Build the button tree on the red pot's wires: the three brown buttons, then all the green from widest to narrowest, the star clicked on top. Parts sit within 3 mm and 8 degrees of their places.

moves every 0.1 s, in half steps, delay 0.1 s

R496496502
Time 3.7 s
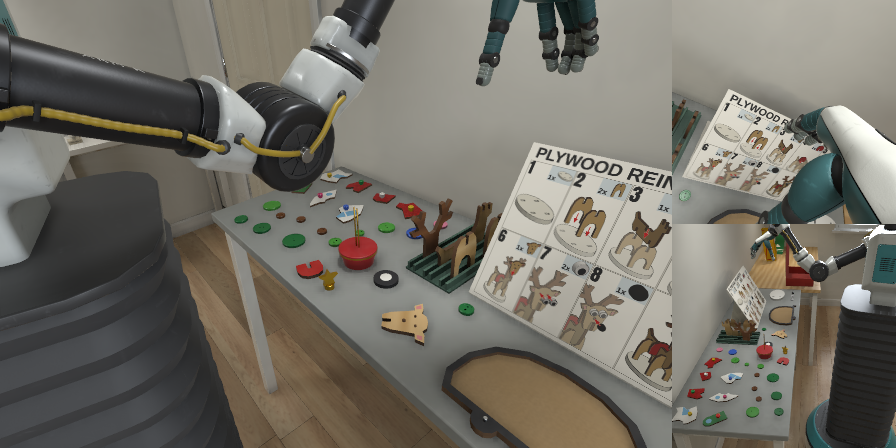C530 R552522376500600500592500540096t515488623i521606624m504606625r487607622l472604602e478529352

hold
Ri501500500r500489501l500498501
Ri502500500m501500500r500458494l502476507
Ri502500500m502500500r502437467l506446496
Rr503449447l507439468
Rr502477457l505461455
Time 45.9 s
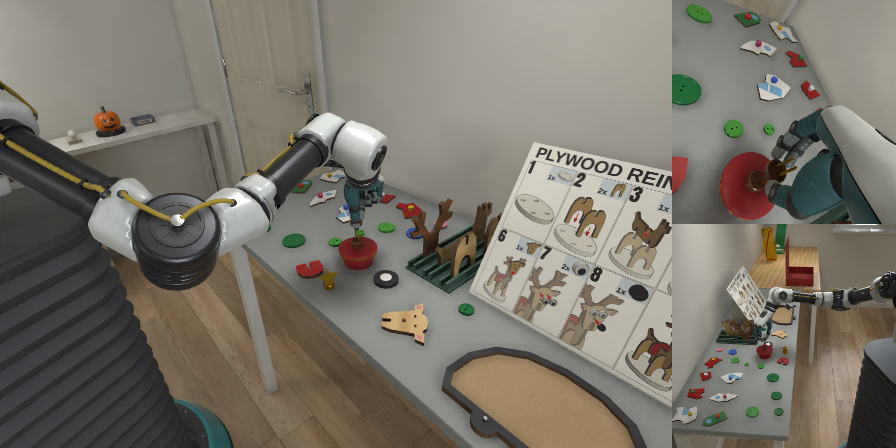C530 R500602430496600503510497599021t515529624i524565626m506565625r490540563l479539557e442560351

R499526499t500501500
Rt500499500i500501500m500501500
Rt500497500i500504500m500504500
Rt500495500i500506500m500506500
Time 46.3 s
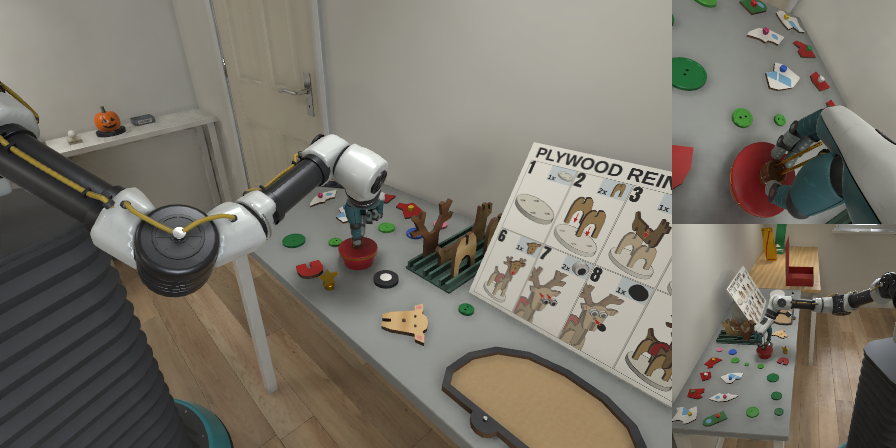C530 R500610430497600503510497600022t515528624i524565626m506565625r490540563l479539557e440564353

Rt500494500i500507500m500506500r500500501l500500501
Rm500505500r500500502l500500502
Rt500497500i500502500
hold
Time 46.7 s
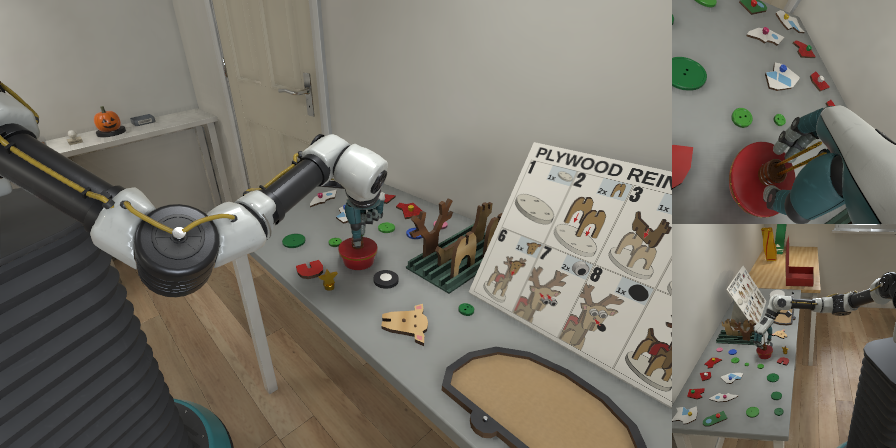C530 R500610430497600503510497600035t515522624i524573626m506572625r490540564l478539558e440564353

Rr500500501
hold
R497496500
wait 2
R497478500t500488500i500511499m500512500
R497458500t500484500i500516499m500516500
R497426500
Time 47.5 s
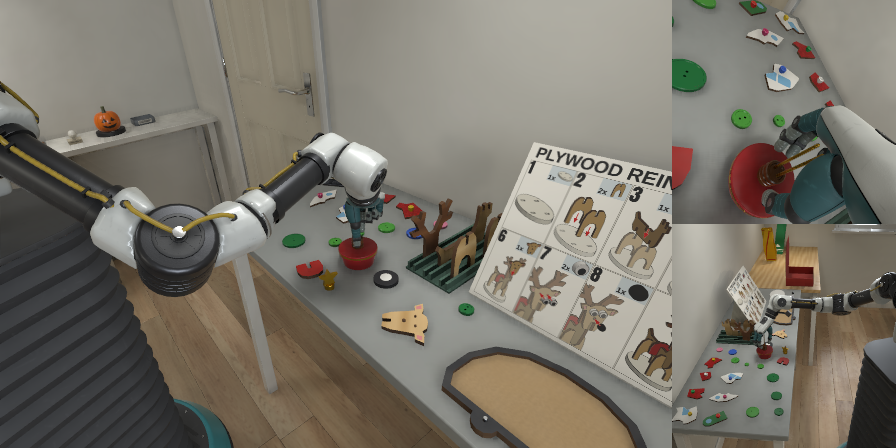C530 R500608430497600503510497599049t515515625i524579625m506579625r490540566l478539559e440563353

R497406500i500506500m500506500
R497404500
R493418502
R479454511496504502500
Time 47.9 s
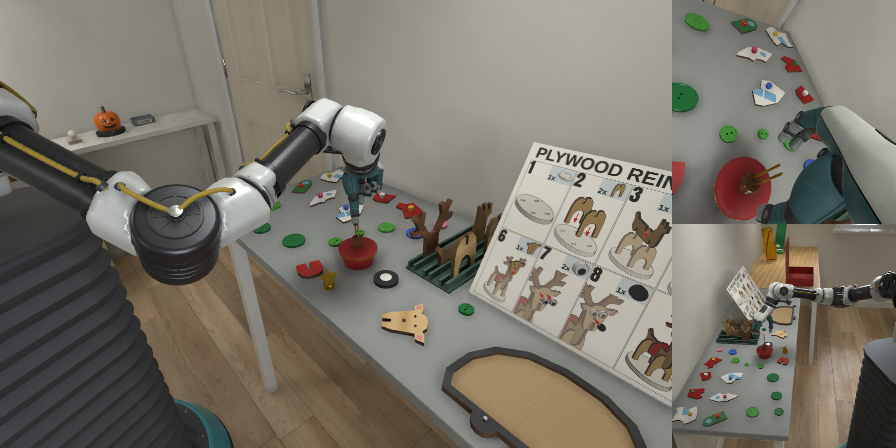C530 R500592430497600503510497599068t515505624i524588625m506589625r490540566l478539559e444556349

R466486523490510502500
R443520540487518502500
R428534551487526499500
R423542557491532498500
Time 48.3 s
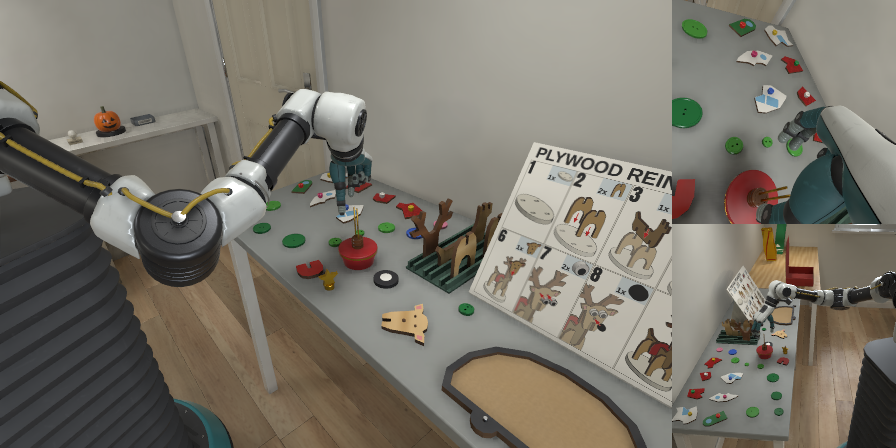C530 R493591435496600498518503598068t515505624i524588625m506589625r490540566l478539559e443558351

R428540557497538495500
R435544552501540496500
R439548547504542496500
R440558543504542496500
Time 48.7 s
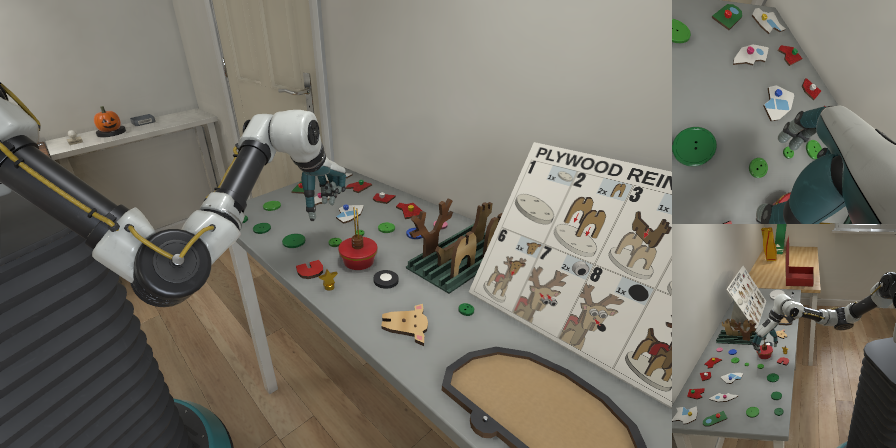C530 R479600445497600497542504591068t515505624i524588625m506589625r490540566l478539559e431576362

R436564539504540496500
R431562535503538497500
R430558531501536496500
R444546520500526497500
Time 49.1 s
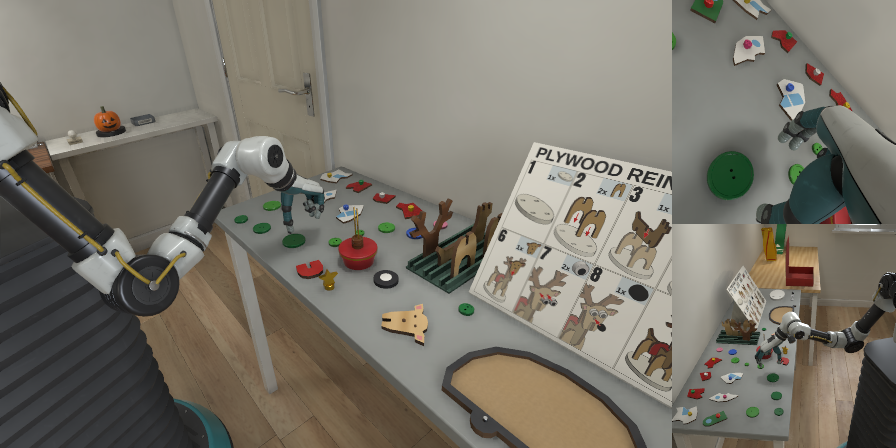C530 R467612453498600500565501576068t515505624i524588625m506589625r490540566l478539559e409591374

R462534512500516497500
R483518504
hold
hold
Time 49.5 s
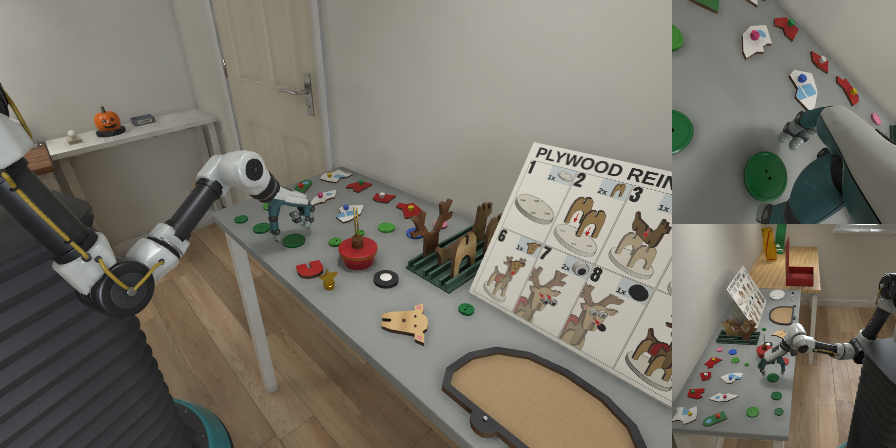C530 R461618455500600500572500569068t515505624i524588625m506589625r490540566l478539559e395596381

hold
R497498500
R497502500
R499512499
R499518499
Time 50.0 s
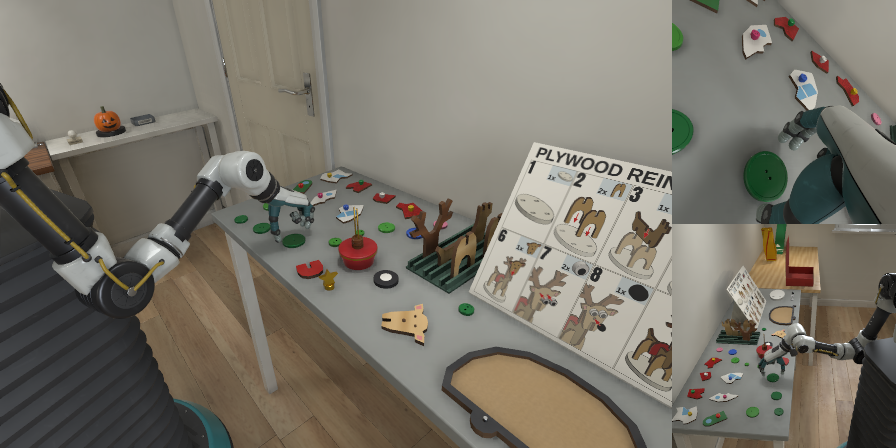C530 R461619455500600500572500569068t515505624i524588625m506589625r490540566l478539559e395596381

R499520499
R497518500
R497516500
R499510501
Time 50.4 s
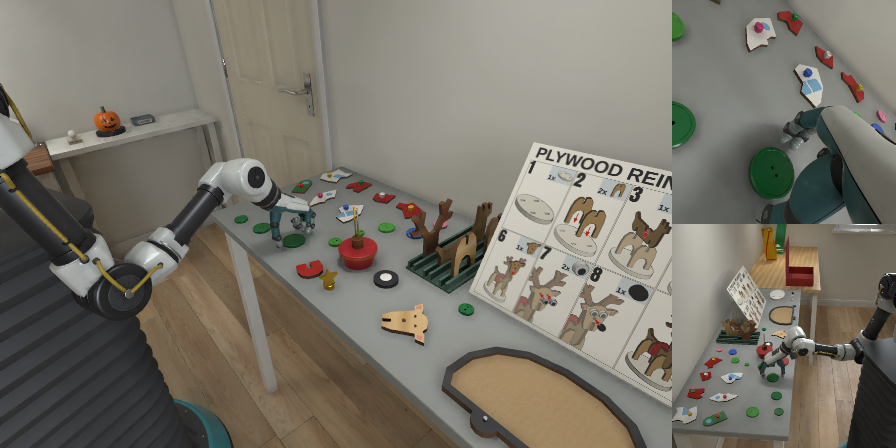C530 R461623455500600500572500569068t515505624i524588625m506589625r490540566l478539559e394597380

hold
hold
hold
Rt500506500i500494500m500495500
hold
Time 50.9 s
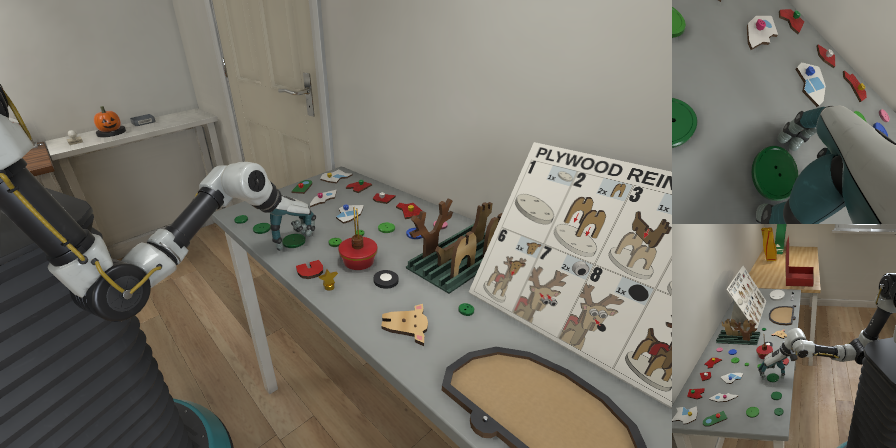C530 R461624455500600500572500569068t515505624i524588625m506588625r490540566l478539559e393597380

Rt500506500i500494500
Rt500505500i500495500m500495500
Rt500505500m500495500
Rt500505500
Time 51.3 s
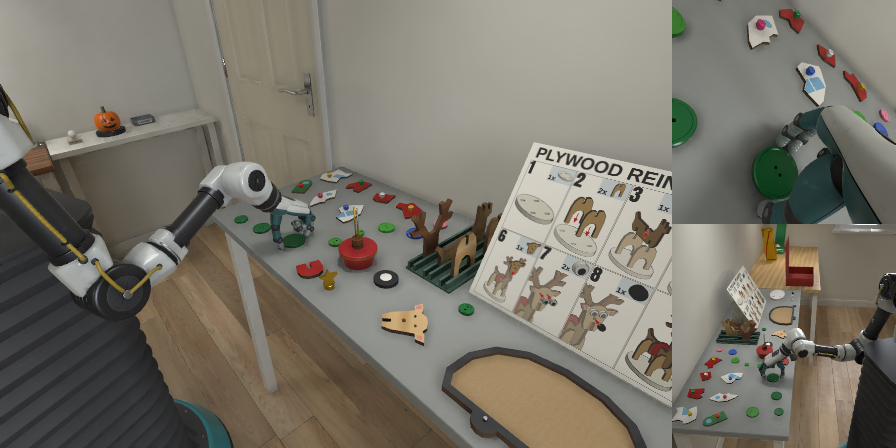C530 R461624455500600500572500569059t515509624i524582625m506583625r490540566l478539559e393597380

Rt500505500
Rt500503500m500500501r500500499
Rr500500498l501500499
Rt500504500i499497500m500499500r500500497l501500498
R499498499
R499492499
R499482499
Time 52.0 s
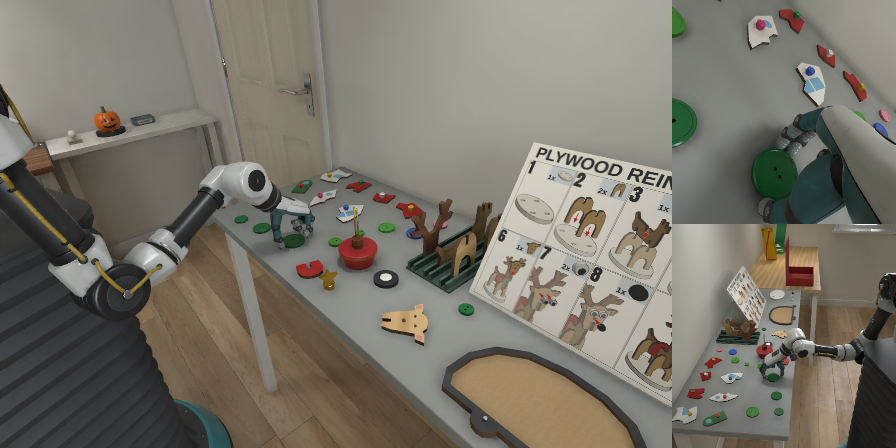C530 R461624455500600500572500569054t515511624i524579625m506580625r490540563l479539557e393597380

R497472500
R497464500
R497458500
R497464500
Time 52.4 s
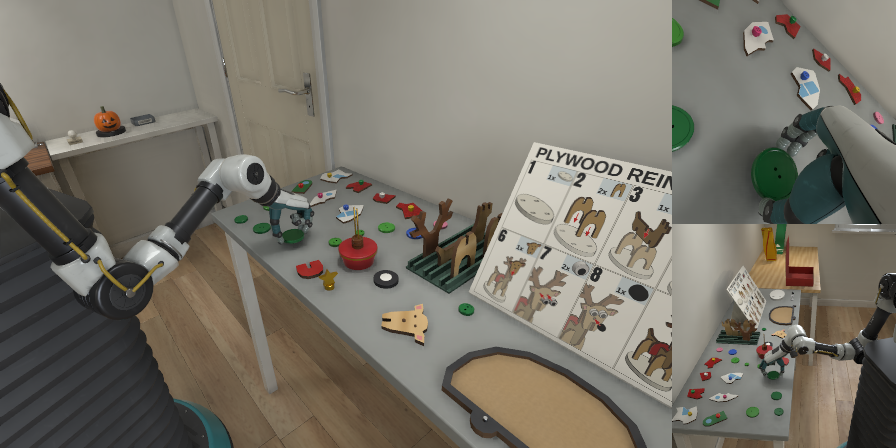C530 R461620455500600500572500569054t515511624i523579625m506580625r490540563l479539557e394596380

R499478501
hold
hold
hold
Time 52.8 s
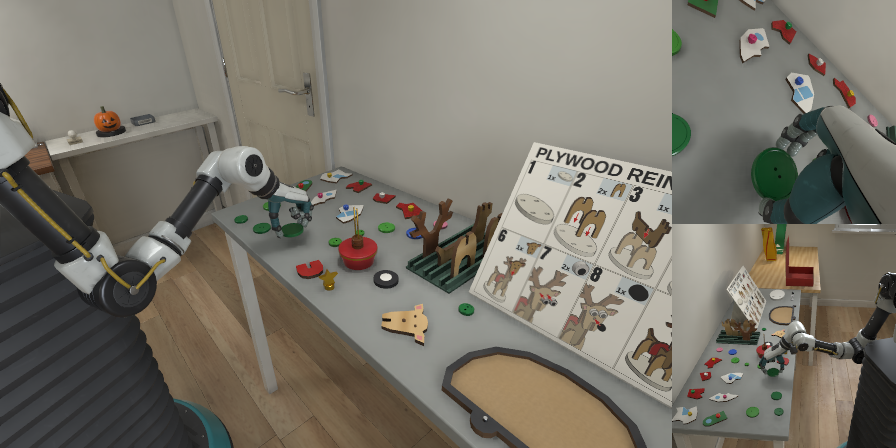C530 R461616455500600500572500569054t515511624i523579625m506580625r490540563l479539557e396596381

R510484495501498499500
R525470490501494499500
R546446482503488497500
R558428474504484498500
R563408468501480499500
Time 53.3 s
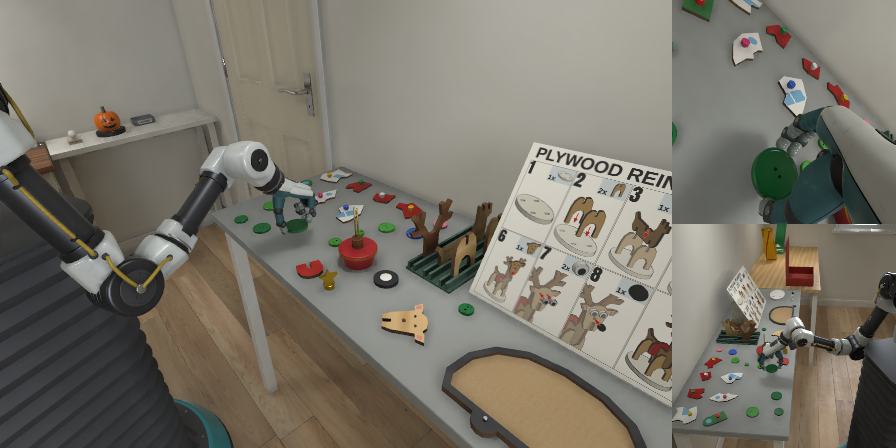C530 R466612454501600501569499572054t515511624i523579625m506580625r490540563l479539557e402594378

R560398463499476499500
R554402457496472499500
R554414452494470500500
R563444444493470502500
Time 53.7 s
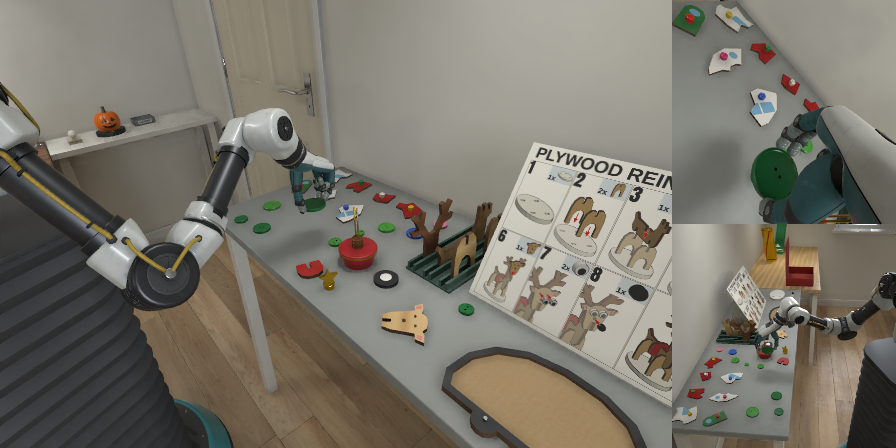C530 R478594447502600501557498582054t515511624i523579625m506580625r490540563l479539557e426581365

R576470439495470503500
R581488439500474503500
R575494446504482501500
R552502463
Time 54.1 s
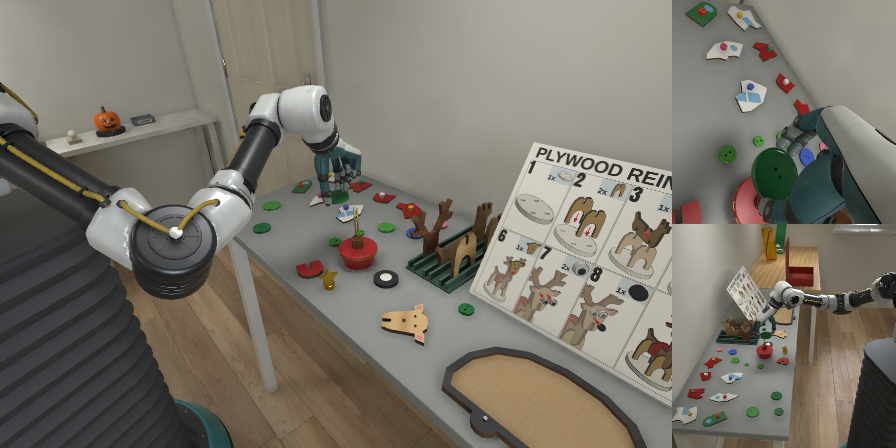C530 R492587435501600497540502592054t515511624i523579625m506580625r490540563l479539557e441561350

R529510480503496500500
R508508494
R501502499501500499500
hold
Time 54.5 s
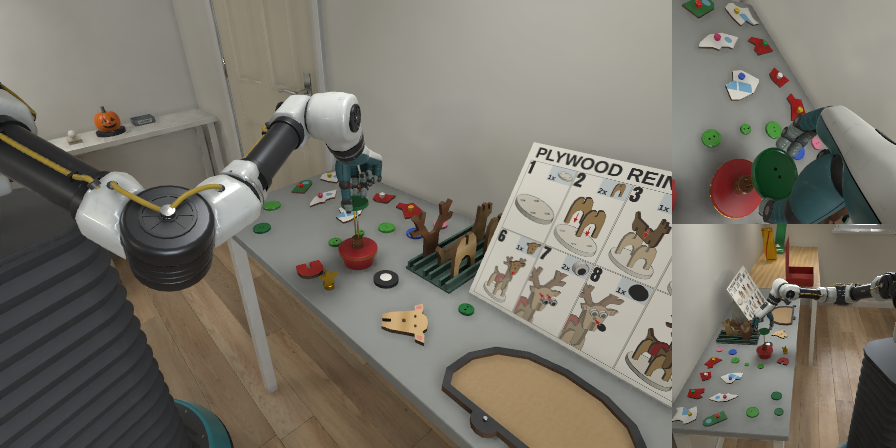C530 R500588430500600500536500593054t515511624i523579625m506580625r490540563l479539557e443554345

hold
hold
R497500500
R496502502
R496504502
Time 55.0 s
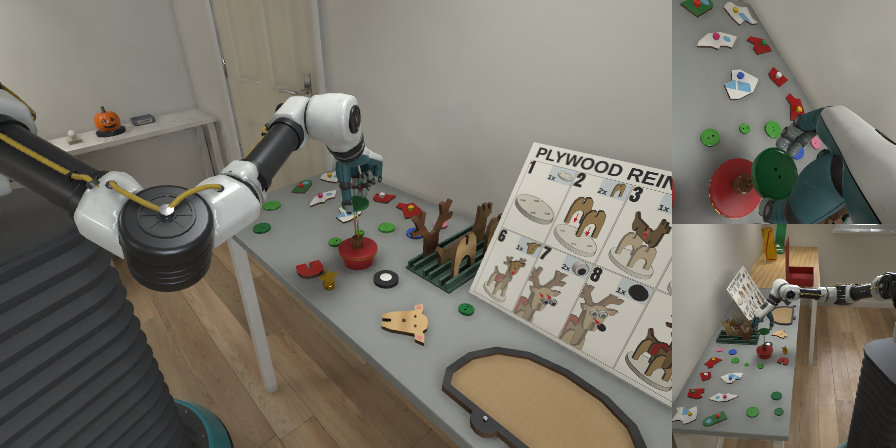C530 R500589430501600500536500593054t515511624i523579625m506580625r490540563l479539557e443554345

R497504500
R497504500
R497504500
R497502500
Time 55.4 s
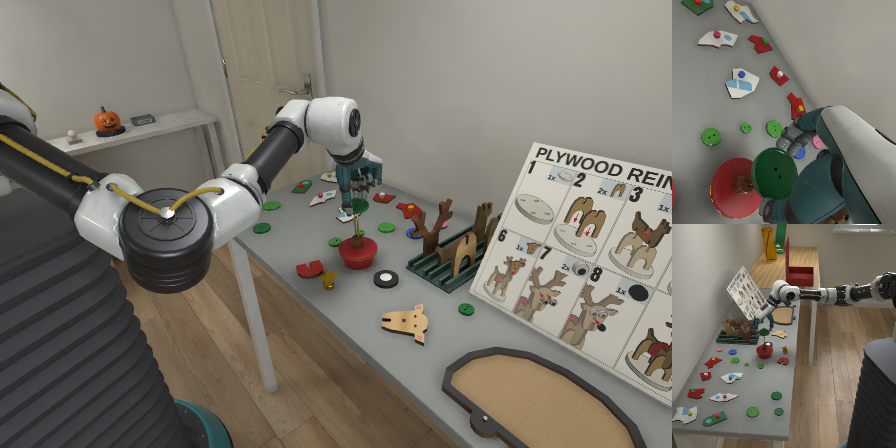C530 R500590430501600500536500593054t515511624i523579625m506580625r490540563l479539557e443555345

hold
hold
R497514500
R497536500
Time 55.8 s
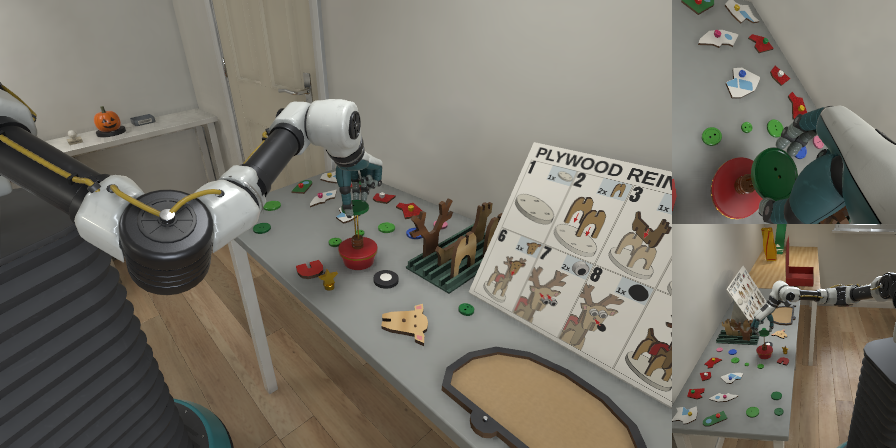C530 R500591430501600500536500593054t515511624i523579625m506580625r490540563l479539557e443556345

R497562500
R497572500
R497566500
R497546500t500503500i500499500l500500499
